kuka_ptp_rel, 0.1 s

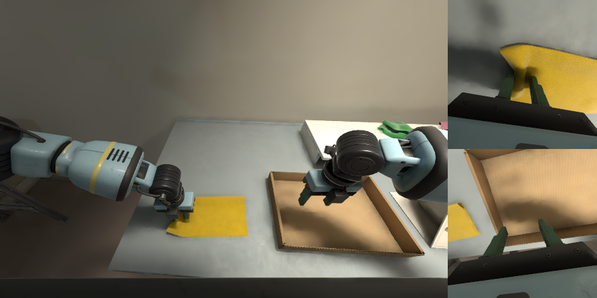R joints 109 62 -99 127 83 -82 66, 380 -268 132, 0 0 -100, -1 -100 0, 64. L joints 113 31 -125 115 -103 58 -94, 387 148 14, 0 0 -100, -1 -100 0, 31. Torso joints 455. Base. Head 0 46. Camera 164 0 573, 70 0 -72, 0 -100 0

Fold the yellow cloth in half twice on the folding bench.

L: PTP_REL {A1 -0.06, A2 -0.19, A3 0.10, A4 -0.06, A5 0.01, A6 0.03, A7 0.14}
L: GRIP(26.4)
